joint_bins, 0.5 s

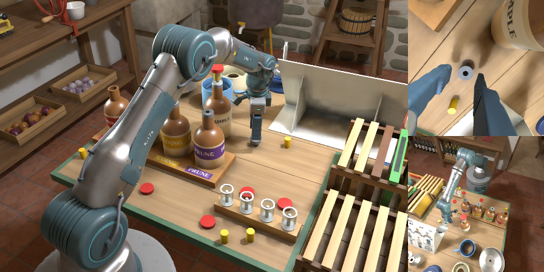R joints 32 50 73 4 52 54, 628 -355 67, 11 1 -99, 99 3 11, 48. Torso joints 89. Base. Camera -410 -293 829, 79 9 -61, 8 -100 -4

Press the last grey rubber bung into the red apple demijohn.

129 133 128 128 123 127 135 128 128 128 128
